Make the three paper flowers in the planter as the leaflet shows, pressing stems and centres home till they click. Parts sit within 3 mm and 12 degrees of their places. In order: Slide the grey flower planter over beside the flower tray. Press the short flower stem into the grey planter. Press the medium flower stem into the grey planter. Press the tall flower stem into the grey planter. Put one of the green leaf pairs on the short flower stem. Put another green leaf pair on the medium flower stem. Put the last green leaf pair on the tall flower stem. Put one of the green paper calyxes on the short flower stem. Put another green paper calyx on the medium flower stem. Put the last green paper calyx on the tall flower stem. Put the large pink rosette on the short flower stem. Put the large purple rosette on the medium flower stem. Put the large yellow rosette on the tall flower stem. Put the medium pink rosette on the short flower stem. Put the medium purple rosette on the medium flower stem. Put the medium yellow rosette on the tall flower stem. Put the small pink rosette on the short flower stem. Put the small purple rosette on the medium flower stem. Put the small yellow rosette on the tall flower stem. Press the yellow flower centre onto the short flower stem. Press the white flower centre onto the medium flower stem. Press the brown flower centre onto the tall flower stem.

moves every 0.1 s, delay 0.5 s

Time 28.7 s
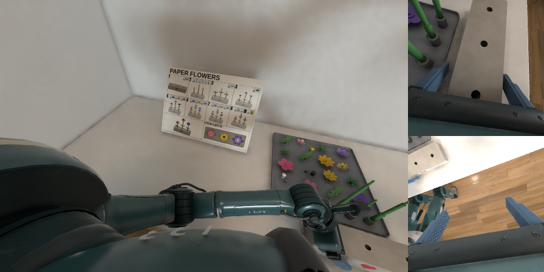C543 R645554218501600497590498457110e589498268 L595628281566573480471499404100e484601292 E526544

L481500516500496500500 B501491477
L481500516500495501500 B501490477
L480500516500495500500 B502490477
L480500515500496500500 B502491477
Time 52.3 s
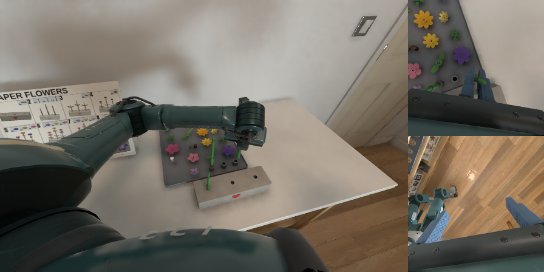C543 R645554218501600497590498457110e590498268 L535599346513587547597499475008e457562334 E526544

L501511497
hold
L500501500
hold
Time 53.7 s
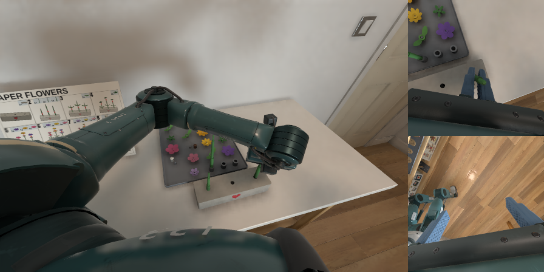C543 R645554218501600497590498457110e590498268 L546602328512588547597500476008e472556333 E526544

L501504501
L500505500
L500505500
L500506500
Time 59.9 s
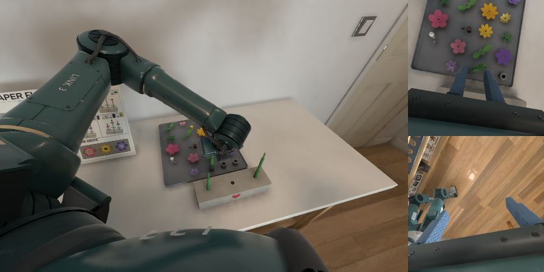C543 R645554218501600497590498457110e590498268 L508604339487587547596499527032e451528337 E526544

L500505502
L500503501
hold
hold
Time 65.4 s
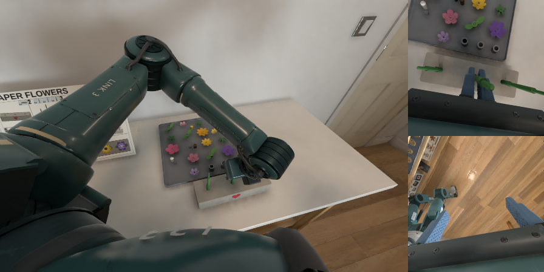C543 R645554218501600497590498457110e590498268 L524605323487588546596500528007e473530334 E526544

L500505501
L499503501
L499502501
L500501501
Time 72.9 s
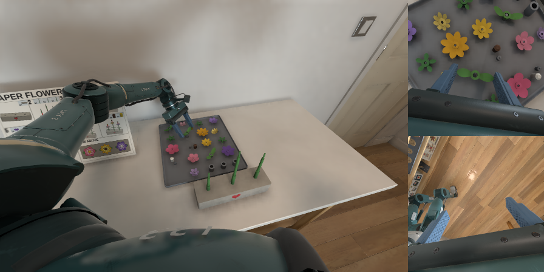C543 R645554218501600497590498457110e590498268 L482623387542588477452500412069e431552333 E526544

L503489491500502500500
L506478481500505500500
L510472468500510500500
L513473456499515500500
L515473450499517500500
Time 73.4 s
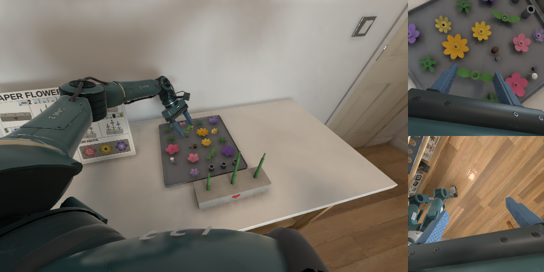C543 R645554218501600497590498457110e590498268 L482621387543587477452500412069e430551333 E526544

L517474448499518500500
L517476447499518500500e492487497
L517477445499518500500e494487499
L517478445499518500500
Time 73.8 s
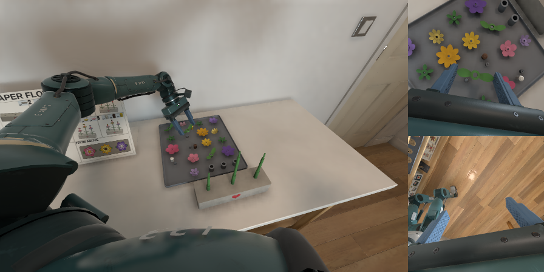C543 R645554218501600497590498457110e590499268 L485614379541588474446500416069e423546332 E526544

L517479446499517500500
L517482446499517500500
L517485447499518500500
L516490452499515500500
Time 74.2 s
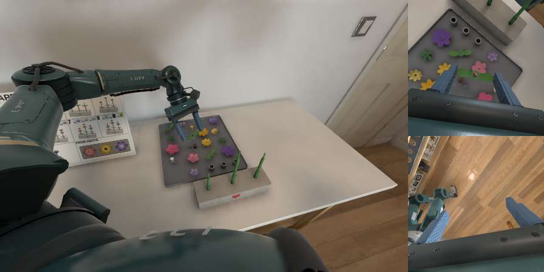C543 R645554218501600497590498457110e590498268 L492602356532588464426500433069e417540329 E526544

L513496460499511500500e514495506
L509504473499507499500
L505509486
L502508495
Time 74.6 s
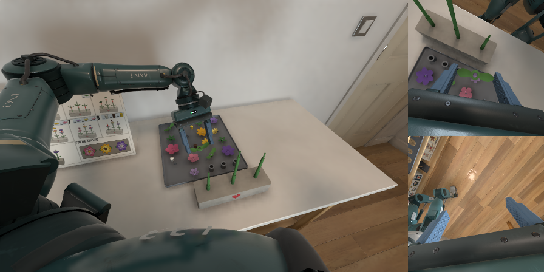C543 R645554218501600497590498457110e590498268 L500593332521588457411499455069e418537329 E526544

L500503499
hold
hold
L500501500
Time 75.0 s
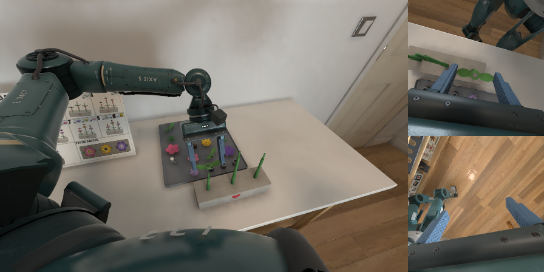C543 R645555218501600497590498457110e590499268 L506592315513587453404499471069e423536332 E526544

L499503500501500501500
L499505499
L500507499
L500510500
L500511500
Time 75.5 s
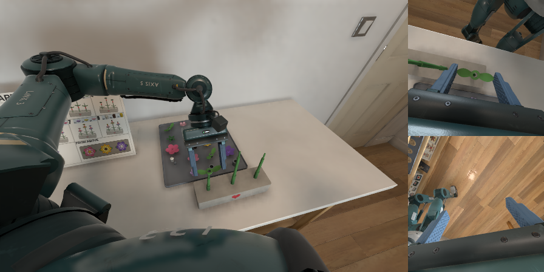C543 R645555218501600497590498457110e590499268 L506594313514587453404500472069e424537332 E526544

L500510500
L500507500
L500505500
hold
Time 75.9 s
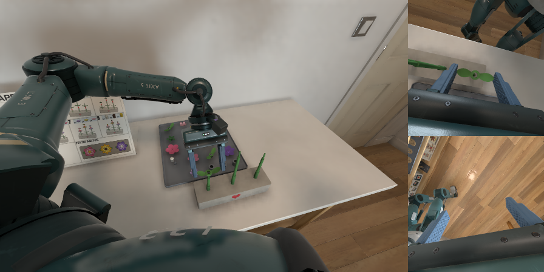C543 R645555218501600497590498457110e590499268 L506596313513588453404499472069e424537332 E526544

L500501500
hold
hold
hold
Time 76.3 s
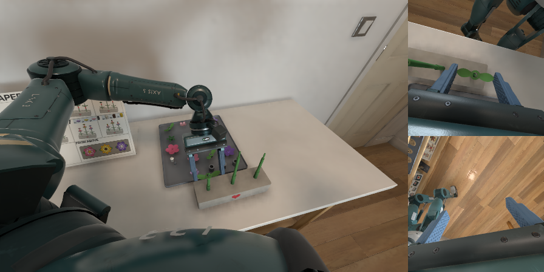C543 R645555218501600497590498457110e590499268 L506600313513588453404499472069e424539332 E526544

L500500501499500499500
L500501501
L499504500
L499506500
L500504500
L500500500
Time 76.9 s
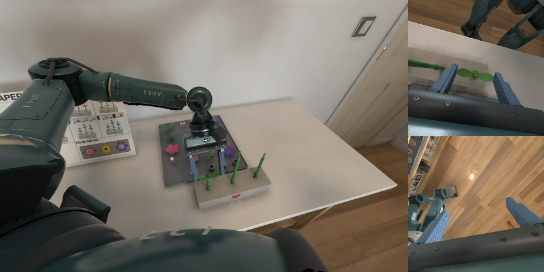C543 R645555218501600497590498457110e590499268 L506601313513588453404499472069e424539332 E526544

hold
hold
hold
hold
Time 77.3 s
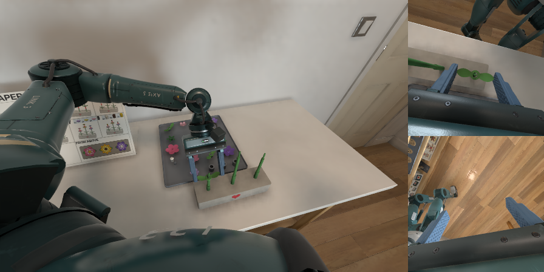C543 R645555218501600497590498457110e590499268 L506602313514587453404500472069e424540332 E526544

hold
hold
L500499500
L500498500
hold
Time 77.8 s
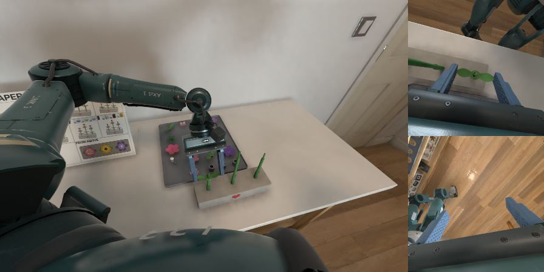C543 R645555218501600497590498457110e590499268 L506602313514587453404500472069e424540332 E526544

L500501500
L500504500
L500505500
L500500500
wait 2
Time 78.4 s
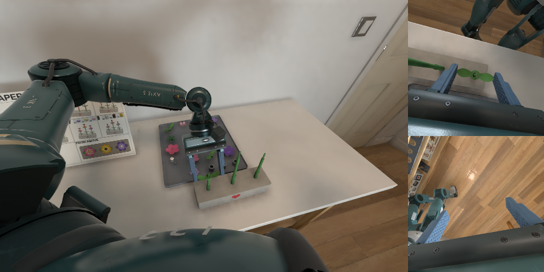C543 R645555218501600497590498457110e590499268 L506601313514587453404500472069e424540332 E526544

hold
hold
hold
hold
L500499500
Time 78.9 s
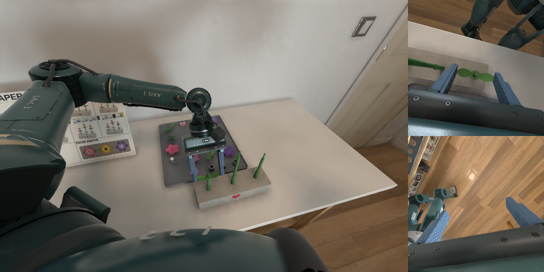C543 R645555218501600497590498457110e590499268 L506602313514587453404500472069e424540332 E526544

L500498500
hold
L501500500501500501500
L501502500
L500504500500500500500
L500505500
hold
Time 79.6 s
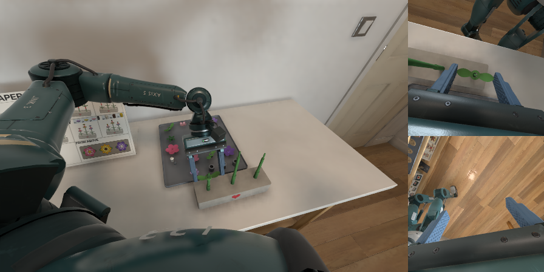C543 R645555218501600497590498457110e590499268 L506601313514587453404500472069e424540332 E526544

hold
hold
L499512500
L499522500
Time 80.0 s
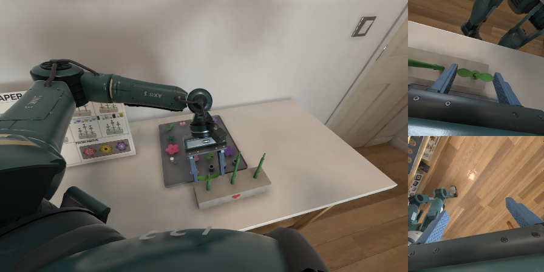C543 R645555218501600497590498457110e590499268 L506602313513587453404499472069e424540332 E526544

L500524500
L500519501500500500514
L500511501500500500513
hold
hold
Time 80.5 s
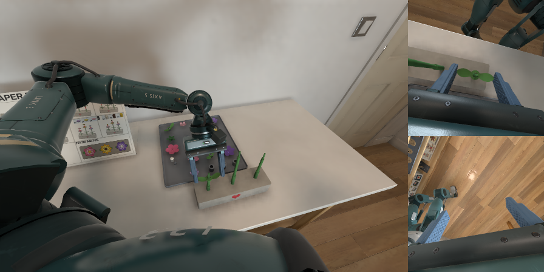C543 R645555218501600497590498457110e590499268 L506604313513587453404499472069e425542332 E526544

hold
hold
L500493512500499500500
L500488525500496500500
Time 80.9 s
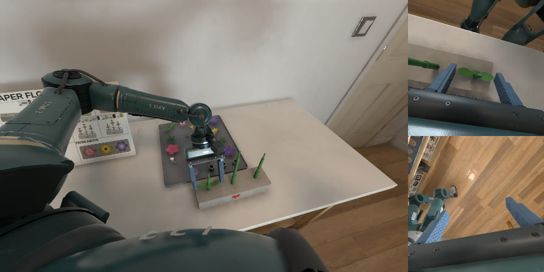C543 R645555218501600497590498457110e590499268 L506613313513587453404499472079e426545333 E526544

L502490536500488500500
L504496542500480500500e494496498
L506501545500475500500e494496498
L507504544501473500500
L507507544501473500500
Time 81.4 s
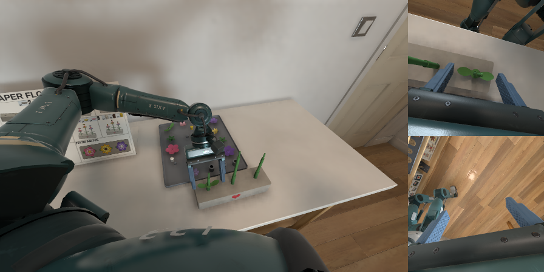C543 R645555218501600497590498457110e590499268 L506611317514587453405499470082e425544333 E526544

L506510543500474500500
L505516540500476500500
L505520534501479500500
L504520521501487500500
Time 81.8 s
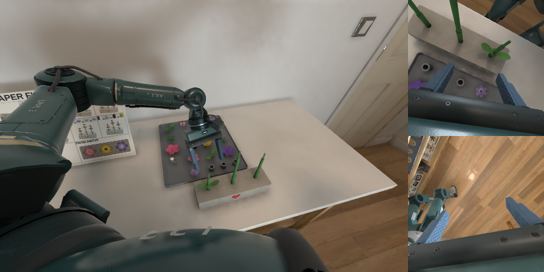C543 R645555218501600497590498457110e590499268 L507609333525587458415499447082e424543332 E526544

L501518509
L500510502
L500503500
hold
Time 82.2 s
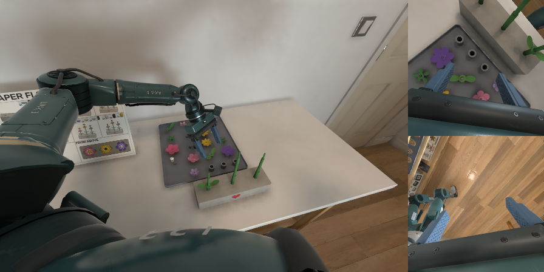C543 R645554218501600497590498457110e590498268 L510614352539587471442499418082e424546332 E526544

hold
L500505499
L500511499500500499500
L501513499
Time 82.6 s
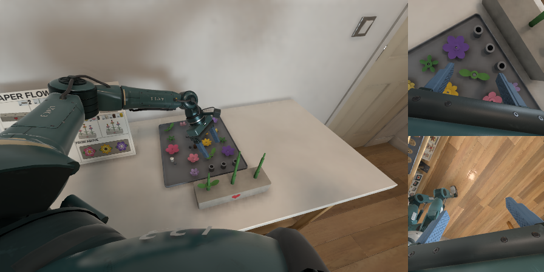C543 R645555218501600497590498457110e590498268 L510621358542587476452499412082e426549332 E526544

L500512499
L500510500
L500508500
L500505500
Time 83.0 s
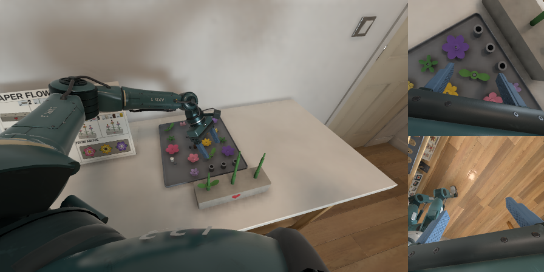C543 R645555218501600497590498457110e590498268 L510622358542587476452499412082e426549332 E526544

L500503500
L500501500
hold
L500500500500500500483
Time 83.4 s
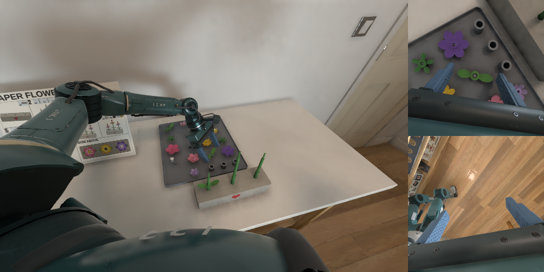C543 R645555218501600497590498457110e590498268 L511627357543587476452500412082e427552332 E526544

hold
hold
hold
hold
hold
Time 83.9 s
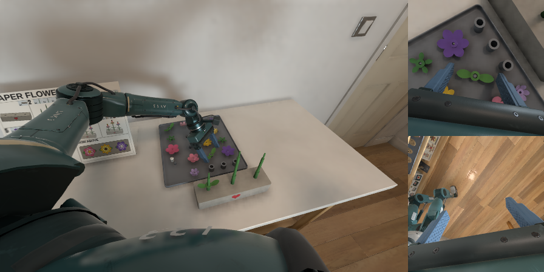C543 R645555218501600497590498457110e590498268 L511628357543587476452500412082e428553332 E526544

L500499500
L500496500
L500493500
L500490500
L500487500
L500488500e497491500
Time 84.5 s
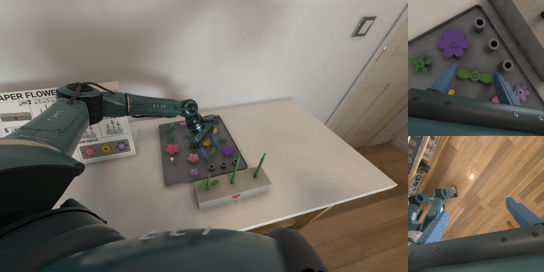C543 R645555218501600497590498457110e590498268 L511628357543587476452500412069e428553332 E526544

L500490500
hold
hold
L500500500
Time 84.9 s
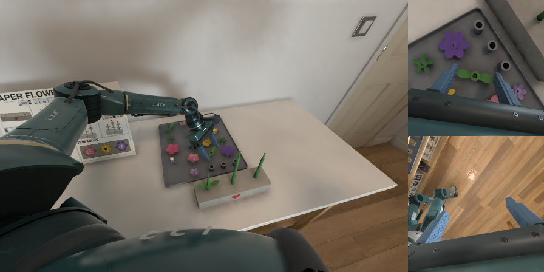C543 R645555218501600497590498457110e590498268 L511625357543587476452500412069e427551332 E526544

hold
L500498500500499500500
L502488499500495500500
L505477498500489500500
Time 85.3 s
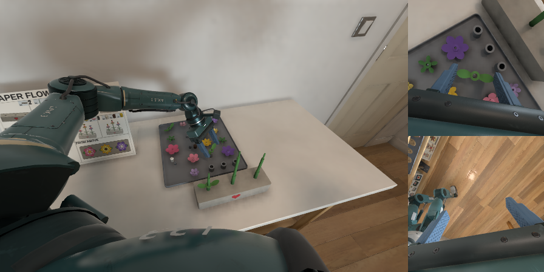C543 R645555218501600497590498457110e590499268 L511622357543587476452500412069e426549332 E526544

L507473497500482500500
L509476495500476500500
L511479494500473500500
L512480493500473500500
L513481492500473500500e500482500
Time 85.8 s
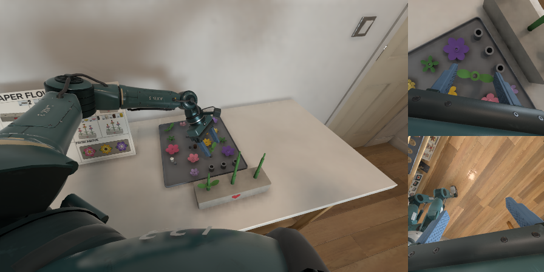C543 R645555218501600497590498457110e590499268 L511618357544587478457500410069e425548332 E526544

L514482492500473500500e505481502
L514483491499473500500
L513484491499473500500
L513485490500472500500
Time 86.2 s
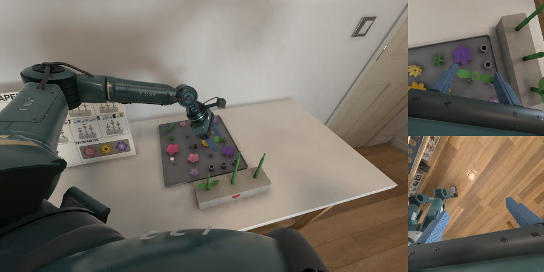C543 R645555218501600497590498457110e590499268 L515608355549587496491500400069e420541331 E526544

L513485490500472500500
L514485490500472499500e529489507
L514486489500472499500
L513487488500473500500
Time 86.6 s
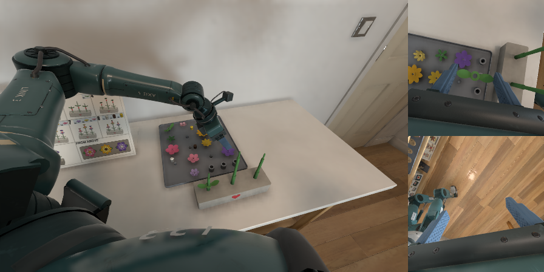C543 R645555218501600497590498457110e590499268 L521600351546587515531500405069e422534331 E526544

L513488487499473500500
L514488487499472500500
L514489487500472500500
L514489486500473500500e545490497
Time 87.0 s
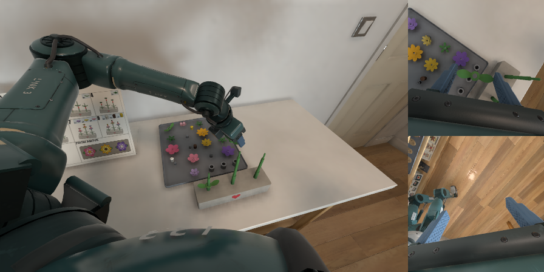C543 R645555218501600497590498457110e590498268 L526593347537587533567500426069e431529334 E526544

L513489485500473500500e544489494
L513490485500473500500
L514492485500473500500
L516494483500474500500
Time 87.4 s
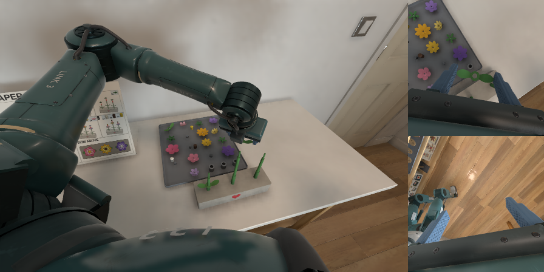C543 R645554218501600497590498457110e590498268 L532588341520587545591499459069e448526336 E526544

L516498482500477500500
L513505486500486500500
L508511493500494500500
L503509498
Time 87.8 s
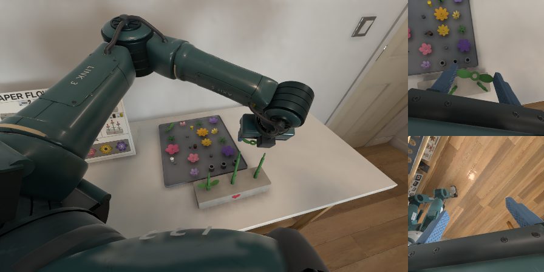C543 R645555218501600497590498457110e590498268 L538583334501587549600500499069e467522334 E526544

hold
hold
hold
L500501500499499499500
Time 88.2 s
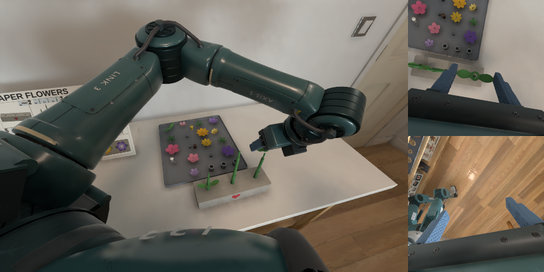C543 R645555218501600497590498457110e590499268 L544584328487587548596500527069e483523330 E526544

L501503500499498499500
L501505500500498500500
L501507500
L500509500
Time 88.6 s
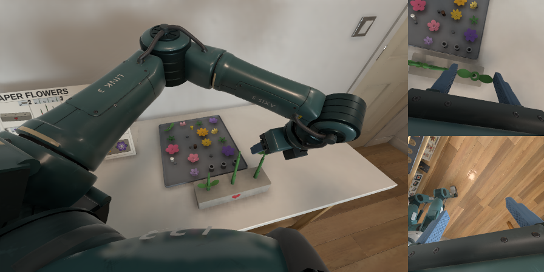C543 R645555218501600497590498457110e590499268 L544585327487587548596500528069e484525329 E526544

L500511500
L500510500
L500507500
L500504500
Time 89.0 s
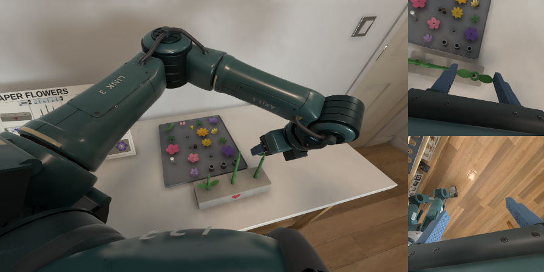C543 R645555218501600497590498457110e590499268 L545587327486587547595499530069e485526329 E526544

L500503500
hold
hold
hold
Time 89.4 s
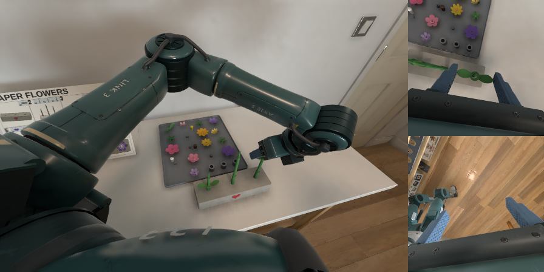C543 R645555218501600497590498457110e590499268 L545591327486587547595499530069e485528329 E526544

hold
L500500500500498500500
L500501501
L500503500
L499505500
L500500500
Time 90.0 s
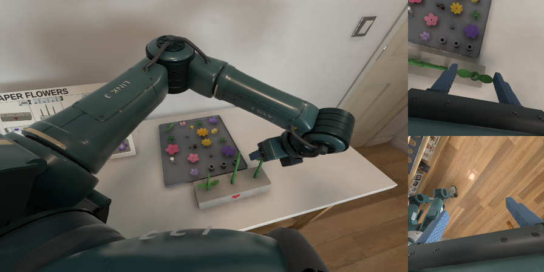C543 R645555218501600497590498457110e590499268 L545592327486587547595499530069e486529330 E526544

L500500500
hold
hold
hold
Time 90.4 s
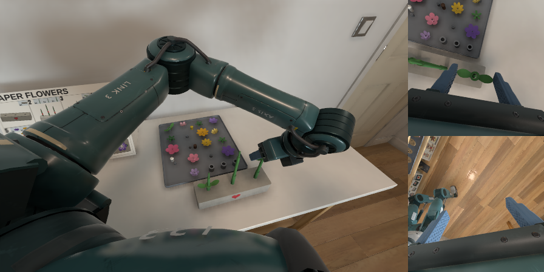C543 R645555218501600497590498457110e590499268 L545592327485587547595499532069e486529329 E526544

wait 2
L499500500
L499501500500499500500
L499503500
L500505500
L500504500
hold
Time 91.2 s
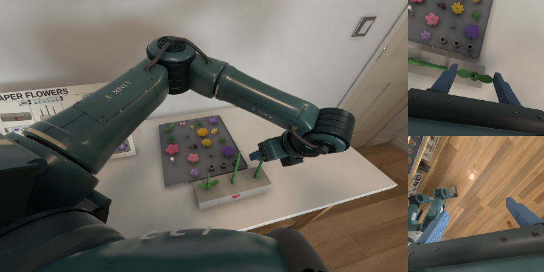C543 R645555218501600497590498457110e590499268 L545592327485587547595499532069e486529329 E526544

hold
L500510500
L501521500
L501528500
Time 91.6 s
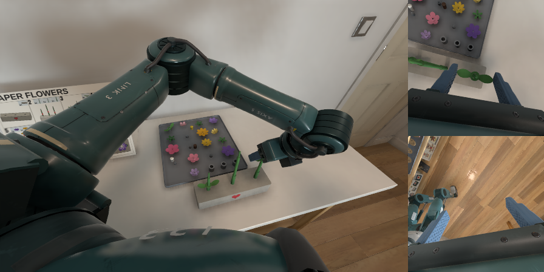C543 R645555218501600497590498457110e590499268 L544594327485587546595499533069e486530329 E526544

L500528500
L500524500
L500517500500500500514
L500509500500500500513
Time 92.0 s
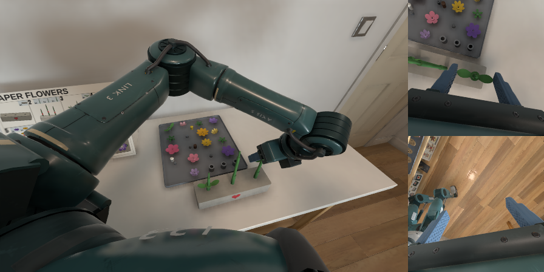C543 R645555218501600497590498457110e590499268 L544595327485587546595499533069e486531330 E526544

L500503500
hold
hold
hold
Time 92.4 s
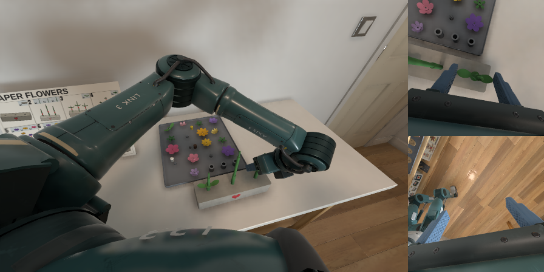C543 R645555218501600497590498457110e590499268 L544607327484587546594499533069e488537329 E526544

L499486501
L496471504
L489462514500496500500
L481460527500492500500
L474462536499491500500
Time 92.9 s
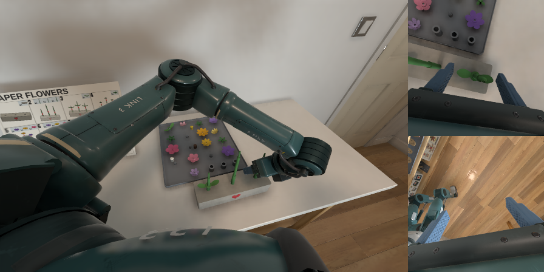C543 R645555218501600497590498457110e590499268 L544609327484587546594499533082e488538329 E526544

L470468539499491500500
L466474541500490500500
L464478541501490501500
L462482541500490501500
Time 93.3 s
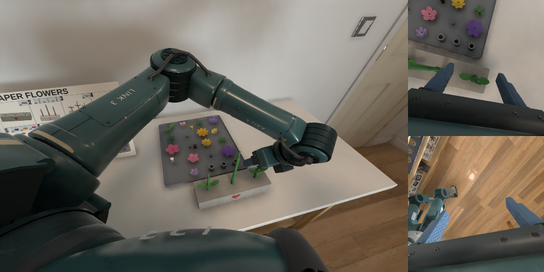C543 R645555218501600497590498457110e590499268 L542599330483587546594499535082e484533331 E526544

L460487541500490500500e466493503
L458492540500491500500e465494501
L456496539501491500500
L455500538501490500500
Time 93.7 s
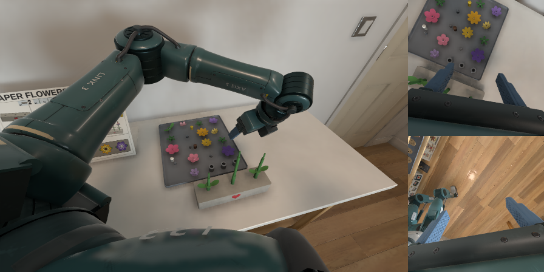C543 R645555218500600497590498457110e590499268 L529584347478588543588499548082e469525335 E526544

L454505537500490500500
L453511535500491501500
L452516533500491501500
L453521531500490500500
